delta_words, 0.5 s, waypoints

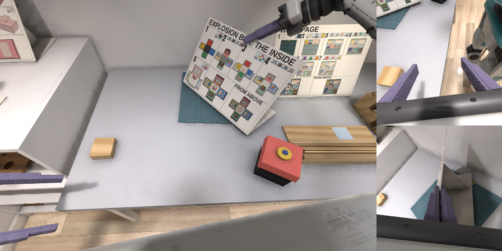R 217 299 601, -71 62 33, 68 49 54, 3. L -311 410 81, 72 65 24, 31 0 -95, 100. Base. Head -10 54. Camera 567, 0 81 59, 100 0 0

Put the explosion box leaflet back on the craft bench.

R left 159 up 17 near 88 ccw 30 tipleft 1 close 3 L right 0 tipaway 0 B500500500 E500500
